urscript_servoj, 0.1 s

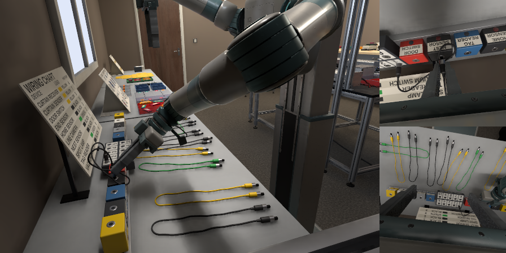R joints 122 27 -100 108 -62 86 -102, 517 -80 431, 0 0 -100, 0 100 0, 128. L joints 79 41 -114 113 12 -66 103, 698 212 101, 78 0 -63, 0 100 0, 13. Torso joints 798. Base. Camera 624 841 447, -22 -90 -36, -96 26 -6
servoj([2.1281, 0.4665, -1.7487, 1.8812, -1.0767, 1.5065, -1.7869]) # right
rq_move(0) # right
servoj([1.3847, 0.7236, -1.9880, 1.9786, 0.2153, -1.1532, 1.7960]) # left
rq_move(229) # left
set_torso([0.798])
set_base([0.000, 0.000, 0.0000])

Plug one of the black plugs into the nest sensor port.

servoj([2.1270, 0.4655, -1.7492, 1.8785, -1.0771, 1.5070, -1.7888]) # right
servoj([1.3583, 0.7167, -1.9873, 1.9549, 0.1916, -1.1422, 1.8037]) # left
rq_move(255) # left
